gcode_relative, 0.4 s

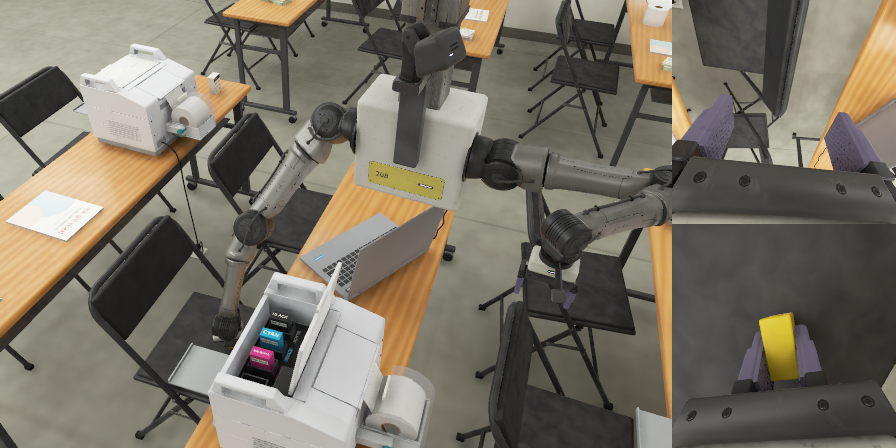R 340 -467 501, -39 -26 -88, -55 83 0, 24. L 332 398 1103, 0 0 -100, 0 -100 0, 94. Base. Camera 1281 293 2009, -70 -29 -65, -40 92 2

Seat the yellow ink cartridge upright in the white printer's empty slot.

T1 G91 G1 X1.1 Y0.7 Z40.5 A1.7 B-2.2 C2.0 S0.0
